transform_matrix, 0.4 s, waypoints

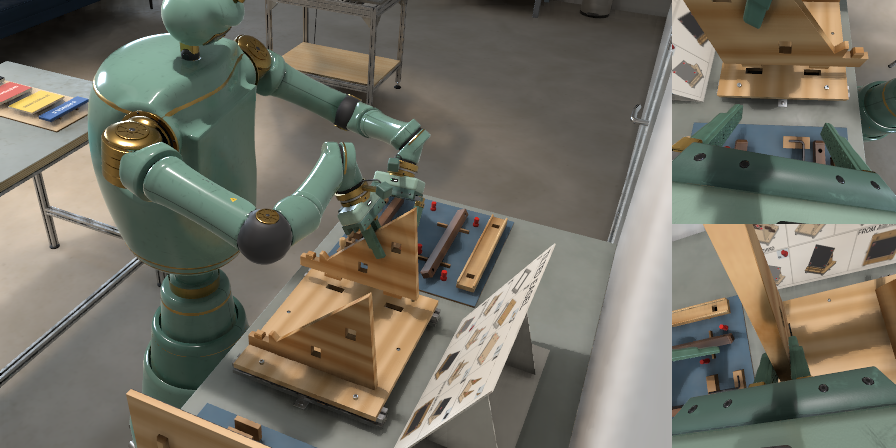R 484 -50 176, 50 -6 -87, -11 -99 0, 15. L 461 89 135, -4 -61 -79, -96 25 -15, 110. Base. Camera 753 -1193 1037, -25 79 -56, 95 32 2
right matrix: 0.860 -0.111 0.499 0.484 -0.096 -0.994 -0.056 -0.050 0.502 0.000 -0.865 0.176; gripper: 0.015
left matrix: -0.291 -0.956 -0.041 0.461 -0.751 0.254 -0.609 0.089 0.593 -0.146 -0.792 0.135; gripper: 0.110
base: 0.000 0.000 0.000

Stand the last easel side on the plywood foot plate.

right matrix: 0.860 -0.111 0.498 0.484 -0.096 -0.994 -0.055 -0.051 0.501 -0.001 -0.865 0.167; gripper: 0.000
left matrix: -0.291 -0.956 -0.041 0.461 -0.751 0.255 -0.609 0.089 0.592 -0.147 -0.792 0.135
